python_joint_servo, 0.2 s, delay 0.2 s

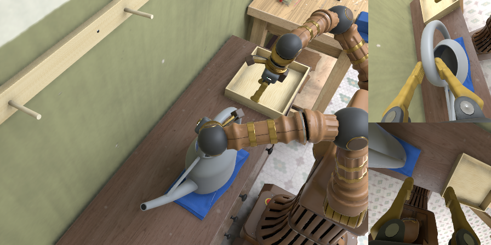R joints 128 12 89 90 115 93 -109, 414 12 258, 21 3 -98, 12 -99 -1, 70. L joints 166 0 -30 94 -128 83 43, 457 274 309, 29 -63 -72, -94 -3 -35, 21. Torso joints 246. Camera 237 814 1106, 30 -51 -80, -85 -53 2
right.servo_j([2.240, 0.216, 1.559, 1.566, 2.008, 1.620, -1.895])
right.gripper.move(0.070)
left.servo_j([2.899, 0.004, -0.529, 1.642, -2.243, 1.443, 0.749])
left.gripper.move(0.021)
torso.move(0.246)

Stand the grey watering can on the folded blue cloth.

right.servo_j([2.240, 0.217, 1.559, 1.569, 2.008, 1.619, -1.893])
left.servo_j([2.906, -0.022, -0.526, 1.703, -2.215, 1.400, 0.743])
left.gripper.move(0.000)
